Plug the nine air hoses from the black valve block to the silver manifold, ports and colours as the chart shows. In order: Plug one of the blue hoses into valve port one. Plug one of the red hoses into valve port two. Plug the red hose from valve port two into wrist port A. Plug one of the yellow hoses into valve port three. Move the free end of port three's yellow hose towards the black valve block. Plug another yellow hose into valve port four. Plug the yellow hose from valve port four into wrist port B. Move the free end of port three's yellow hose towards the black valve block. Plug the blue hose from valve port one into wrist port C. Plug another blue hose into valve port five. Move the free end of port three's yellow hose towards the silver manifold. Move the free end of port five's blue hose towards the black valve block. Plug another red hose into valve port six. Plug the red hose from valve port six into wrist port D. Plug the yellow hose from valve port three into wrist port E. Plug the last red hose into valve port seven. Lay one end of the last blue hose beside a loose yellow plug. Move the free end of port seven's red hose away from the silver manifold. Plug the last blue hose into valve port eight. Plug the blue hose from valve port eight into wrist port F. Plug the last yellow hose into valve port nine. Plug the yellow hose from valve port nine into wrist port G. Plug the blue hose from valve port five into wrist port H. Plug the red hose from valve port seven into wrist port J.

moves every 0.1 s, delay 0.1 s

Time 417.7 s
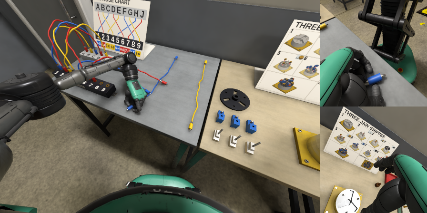C554 R630513283500600500557500582096t515488623i521606624m504606625r487607622l472604602e615507189 L465619330467588467428500570014t517474607i517433608m506456574r490460566l478461559e424556299 E505548

Lt500499500
L499501500
L499503500
hold
hold
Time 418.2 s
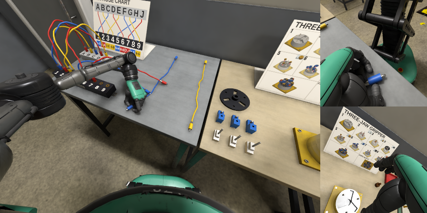C554 R630513283500600500557500582096t515488623i521606624m504606625r487607622l472604602e615507189 L464620330467589467428500570013t518473606i518433608m506457574r490460566l478461559e424556299 E505548

Lt499501500m500499500
hold
hold
Lm500500501
Li499500501
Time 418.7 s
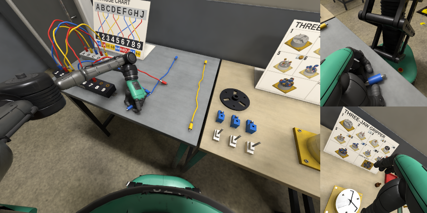C554 R630513283500600500557500582096t515488623i521606624m504606625r487607622l472604602e615507189 L465620330468589467428500570013t518473606i518433607m506456574r490460566l478461559e424556299 E505548

hold
hold
Lt499501501
hold
Lt499497501i500504501
Lt500496500i501505500
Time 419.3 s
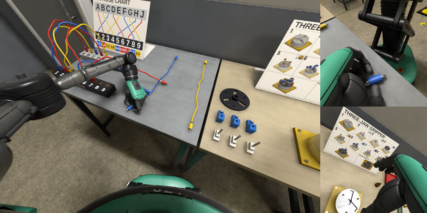C554 R630513283500600500557500582096t515488623i521606624m504606625r487607622l472604602e615507189 L465619330468589467428500570013t518473606i517434608m506456574r490460566l478461559e424556299 E505548

hold
Lt500496500i501505500
Lt499502500i500505500
hold
Li500505500
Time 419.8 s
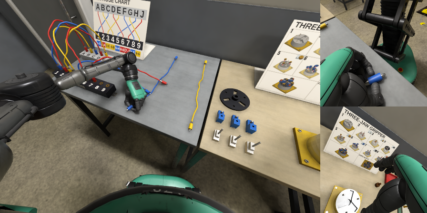C554 R630513283500600500557500582096t515488623i521606624m504606625r487607622l472604602e615507189 L465620330467589467428500570007t518471606i518441607m506456574r490460566l478461559e424556299 E505548

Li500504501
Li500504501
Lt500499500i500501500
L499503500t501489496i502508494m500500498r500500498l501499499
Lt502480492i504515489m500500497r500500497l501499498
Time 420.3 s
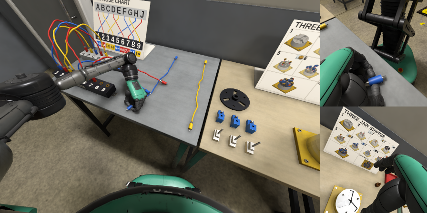C554 R630513283500600500557500582096t515488623i521606624m504606625r487607622l472604602e615507189 L464620330467589467428500570005t518471606i519445607m506456574r490460565l479461559e424556299 E505548

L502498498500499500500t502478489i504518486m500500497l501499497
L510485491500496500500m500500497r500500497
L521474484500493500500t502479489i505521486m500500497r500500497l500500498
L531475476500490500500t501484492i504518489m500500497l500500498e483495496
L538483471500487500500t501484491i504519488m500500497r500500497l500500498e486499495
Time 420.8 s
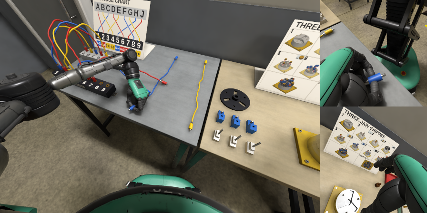C555 R630513283500600500557500582096t515488623i521606624m504606625r487607622l472604602e616507189 L472612325470589465423499563002t518467606i519444608m506456569r491460561l479460555e419555298 E505548

L541489468500486499500t502481488i505521485m500500497l500499498e488503494
L541490468500485499500t502480487i505522483m500500497r500499497l500499498e491504494
L541490468500485499500m500500497l500499498
L542492470500485499500m500500497l500499498
L544498475500485499500r499499499
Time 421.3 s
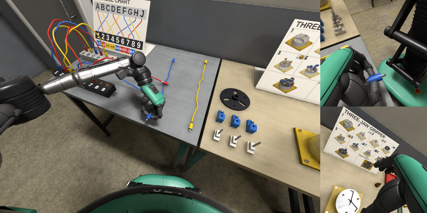C555 R630513283500600500557500582096t515488623i521606624m504606625r487607622l472604602e616507189 L496607308481589459409499540001t518466606i519444608m507456564r491459557l478459552e415556295 E505548

L544507484500486499500
L539518496500487499500m500499499r499499499
L529526505500490499500e518510503
L517527507500493500500
L508522504r500498499
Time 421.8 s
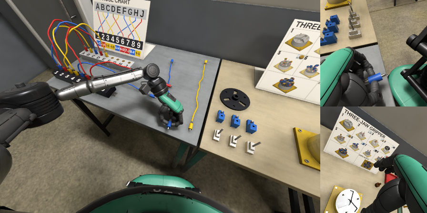C555 R630513283500600500557500582096t515488623i521606624m504606625r487607622l472604602e615507189 L510615307488589456403500525002t518466606i519444608m507455563r490458556l478459551e422561296 E505548

L503513501i505522484
Lt501485491i504519487m500500499l500499499
Lt500490494i503515491m500499498r500499498
Lt500493496i503513493r500499499
Lt500494498i502512494m500499500
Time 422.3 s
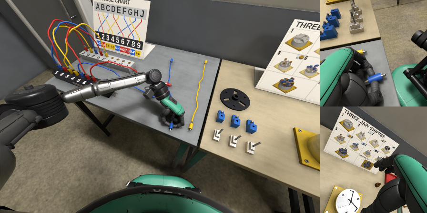C555 R630513283500600500557500582096t515488623i521606624m504606625r487607622l472604602e615507189 L511619307489589456403499524003t518467607i518443609m507454561r490456555l478458550e423563296 E505548

Lt500497498i501506497m500501501r500500501
Lt500499499i500500499m500501501
Lt500500499i500499500
Lt500501499i500499499
Lt500503500i500499499
